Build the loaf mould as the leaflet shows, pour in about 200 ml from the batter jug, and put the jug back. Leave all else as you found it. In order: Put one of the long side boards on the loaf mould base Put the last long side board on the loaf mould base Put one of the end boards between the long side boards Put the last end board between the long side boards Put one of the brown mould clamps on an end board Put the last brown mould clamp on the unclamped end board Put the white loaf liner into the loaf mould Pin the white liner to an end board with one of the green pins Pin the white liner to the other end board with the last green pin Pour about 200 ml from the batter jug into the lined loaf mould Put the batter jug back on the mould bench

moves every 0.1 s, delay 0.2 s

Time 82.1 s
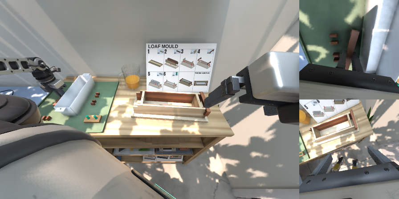C548 R547542283507591540599500483110e602477221 L371610354500600500598500478017e385525290 E530548

L501493500e497503495
L501487500e497502494
L501485500
L500487499
L501493500
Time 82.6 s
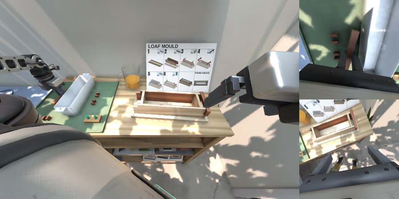C548 R547542283507591540599500483110e602477221 L372607354500600500598500478017e385525288 E530548

hold
hold
L500488501
L500474500
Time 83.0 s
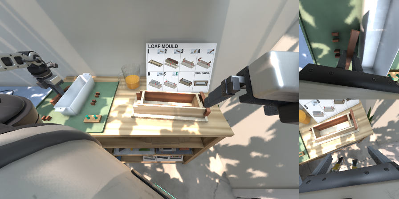C548 R547542283507591540599500483110e602477221 L372604354500600500598500478017e384525287 E530548

L501462499
L505457499
L517460498500499500500
L530468497
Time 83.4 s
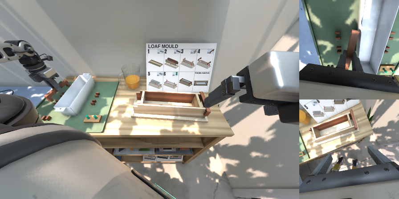C548 R547542283507591540598500483110e602477221 L372591354500600501598500478017e383523284 E530548

L540482496499498500500
L547494495499498500500e499502497
L550500495500498500500
L551502495500498499500
